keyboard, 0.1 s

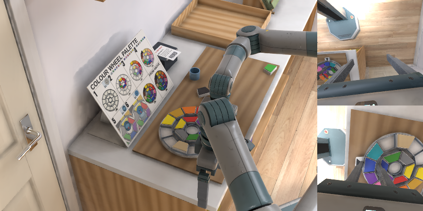R 191 1257 1168, 0 100 0, -90 0 45, 54. L 114 968 724, 0 100 0, -38 0 -93, 128. Base. Camera 1302, -2 68 73, 100 3 0

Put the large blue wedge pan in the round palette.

R> z2
